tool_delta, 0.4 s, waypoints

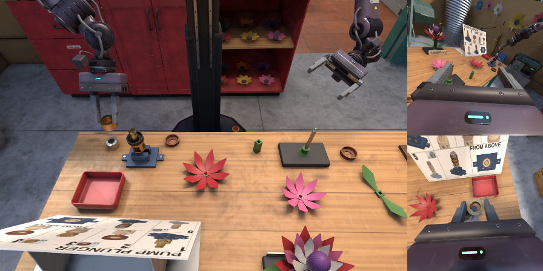R -283 466 452, -5 80 -60, -100 0 8, 40. L 356 470 586, -80 7 -60, -60 -26 76, 110. Base. Camera 678, -3 77 64, 100 4 0

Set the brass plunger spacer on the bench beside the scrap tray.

R447571606488500516492 L500500501500500500500 B500500500
